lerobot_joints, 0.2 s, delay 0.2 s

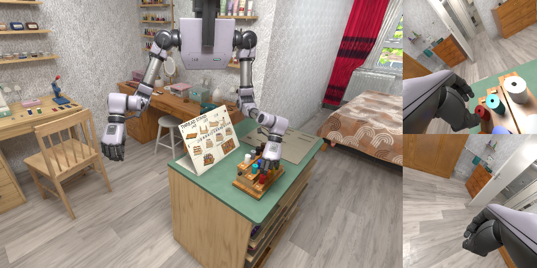R joints 11 25 104 18 -78 14, 529 -410 1007, 0 0 -100, 99 -14 0, 3, tips 15 37 125, 21 56 125, 5 55 125, -12 57 122, -30 57 109. L joints 9 2 94 23 -69 -32, 519 225 882, 1 -2 -100, -86 51 -2, 35, tips 15 -22 125, 23 -71 126, 5 -72 126, -11 -40 66, -27 -37 59. Torso joints 733. Base. Camera 1251 -177 1510, -86 11 -49, 12 99 2
{"right_j1.pos": 10.8, "right_j2.pos": 25.0, "right_j3.pos": 104.3, "right_j4.pos": 18.3, "right_j5.pos": -77.8, "right_j6.pos": 13.6, "right_grip.pos": 4, "right_thumb_x.pos": 14.9, "right_thumb_y.pos": 37.4, "right_thumb_z.pos": 124.9, "right_index_x.pos": 21.2, "right_index_y.pos": 56.2, "right_index_z.pos": 125.4, "right_middle_x.pos": 5.0, "right_middle_y.pos": 55.4, "right_middle_z.pos": 124.7, "right_ring_x.pos": -11.6, "right_ring_y.pos": 56.6, "right_ring_z.pos": 121.7, "right_little_x.pos": -30.2, "right_little_y.pos": 57.3, "right_little_z.pos": 109.3, "left_j1.pos": 8.6, "left_j2.pos": 2.3, "left_j3.pos": 93.5, "left_j4.pos": 22.5, "left_j5.pos": -69.4, "left_j6.pos": -31.8, "left_grip.pos": 36, "left_thumb_x.pos": 15.4, "left_thumb_y.pos": -21.9, "left_thumb_z.pos": 124.8, "left_index_x.pos": 22.7, "left_index_y.pos": -71.4, "left_index_z.pos": 125.8, "left_middle_x.pos": 5.0, "left_middle_y.pos": -71.9, "left_middle_z.pos": 125.8, "left_ring_x.pos": -11.3, "left_ring_y.pos": -40.4, "left_ring_z.pos": 65.6, "left_little_x.pos": -27.0, "left_little_y.pos": -37.3, "left_little_z.pos": 59.1, "t1.pos": 733.1, "forward.pos": 0.0, "left.pos": 0.0, "turn_left.pos": 0.0}

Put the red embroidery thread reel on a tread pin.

{"right_j1.pos": 10.8, "right_j2.pos": 25.0, "right_j3.pos": 104.3, "right_j4.pos": 18.3, "right_j5.pos": -77.8, "right_j6.pos": 13.6, "right_grip.pos": 4, "right_thumb_x.pos": 14.3, "right_thumb_y.pos": 38.0, "right_thumb_z.pos": 124.1, "right_index_x.pos": 21.1, "right_index_y.pos": 56.2, "right_index_z.pos": 125.4, "right_middle_x.pos": 5.0, "right_middle_y.pos": 56.0, "right_middle_z.pos": 125.3, "right_ring_x.pos": -11.8, "right_ring_y.pos": 56.5, "right_ring_z.pos": 121.8, "right_little_x.pos": -30.4, "right_little_y.pos": 57.2, "right_little_z.pos": 109.3, "left_j1.pos": 12.4, "left_j2.pos": 2.9, "left_j3.pos": 107.4, "left_j4.pos": 21.7, "left_j5.pos": -86.0, "left_j6.pos": -25.1, "left_grip.pos": 56, "left_thumb_x.pos": 15.4, "left_thumb_y.pos": -11.2, "left_thumb_z.pos": 124.8, "left_index_x.pos": 23.7, "left_index_y.pos": -82.4, "left_index_z.pos": 125.8, "left_middle_x.pos": 5.0, "left_middle_y.pos": -82.8, "left_middle_z.pos": 125.9, "left_ring_x.pos": -11.4, "left_ring_y.pos": -40.4, "left_ring_z.pos": 65.2, "left_little_x.pos": -27.2, "left_little_y.pos": -37.3, "left_little_z.pos": 59.1, "t1.pos": 733.1, "forward.pos": 0.0, "left.pos": 0.1, "turn_left.pos": 0.0}
